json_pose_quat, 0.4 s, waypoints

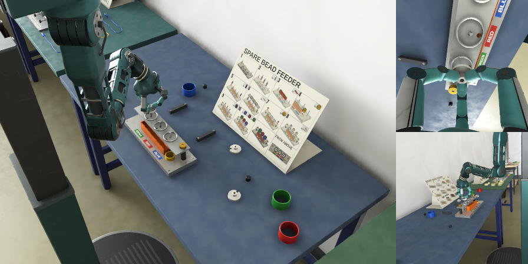R 330 191 115, 0 0 -100, -95 30 0, 11, tips 0 -14 135, 12 7 136, -11 6 136. Base. Camera -162 -868 1078, 40 61 -69, 82 -57 -1
{"arm": {"position": [0.330, 0.191, 0.115], "rotation": [0.000, 0.590, -0.807, 0.000], "gripper": 0.011, "thumb": [0.000, -0.014, 0.135], "index": [0.012, 0.007, 0.136], "middle": [-0.011, 0.006, 0.136]}, "base": [0.000, 0.000, 0.000]}

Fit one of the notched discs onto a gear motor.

{"arm": {"position": [0.330, 0.191, 0.107], "gripper": 0.000, "thumb": [0.000, -0.010, 0.132], "index": [0.004, 0.002, 0.130], "middle": [-0.004, 0.002, 0.131]}}
